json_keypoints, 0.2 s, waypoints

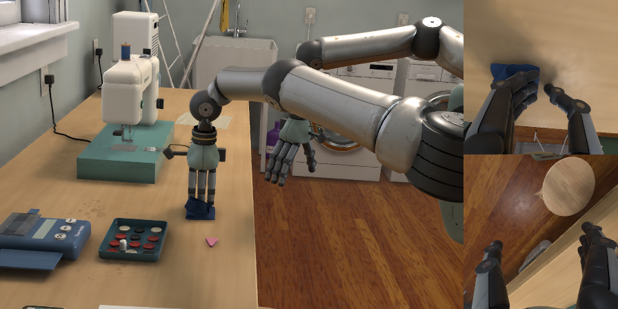R 613 -97 75, 0 0 -100, 0 100 0, 126, tips 0 -75 145, 23 74 147, 0 74 147, -23 74 147. L 713 131 21, 0 0 -100, 74 -67 0, 9, tips 0 14 145, 23 -12 146, 0 -12 147, -23 -12 147. Camera -251 1005 556, 67 -68 -30, -69 -72 7
{"right": {"points": [613.1, -96.7, 195.0, 612.8, -169.9, 75.1, 612.9, -23.8, 74.9], "thumb": [0.0, -75.3, 145.1], "index": [23.0, 73.6, 146.7], "middle": [0.0, 73.6, 146.7], "ring": [-23.0, 73.6, 146.7]}, "left": {"points": [712.7, 131.9, 141.2, 723.3, 121.7, 21.2, 702.0, 140.9, 21.1], "thumb": [0.0, 14.4, 145.4], "index": [23.0, -11.8, 146.3], "middle": [0.0, -12.0, 146.8], "ring": [-23.0, -12.0, 146.7]}}

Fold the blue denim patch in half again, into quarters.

{"right": {"points": [613.5, -96.5, 194.5, 613.2, -169.8, 74.7, 613.4, -23.7, 74.4]}, "left": {"points": [712.9, 132.8, 147.2, 723.8, 122.3, 27.3, 702.0, 141.8, 27.1], "thumb": [0.0, 14.3, 145.4], "index": [23.0, -12.8, 146.6], "middle": [0.0, -12.1, 146.9], "ring": [-23.0, -12.9, 147.1]}}
